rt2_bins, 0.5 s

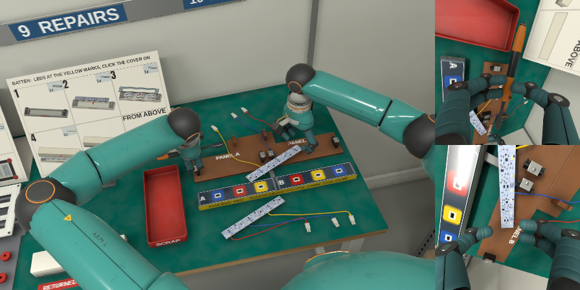R 597 -77 49, 0 0 -100, 89 45 0, 39, tips 0 -31 132, 12 25 130, -12 25 130. L 581 221 122, 44 5 -90, 88 19 44, 6, tips 0 12 129, 12 -9 130, -12 -13 128. Base. Camera -82 176 910, 65 -3 -76, -17 -98 -10

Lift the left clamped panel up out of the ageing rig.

0 128 128 126 128 127 120 180 128 130 127 128 128 128 128 128 128 128 128 128 128 128 128 255 128 128 128 128 127 128 128 129 127 128 128 128
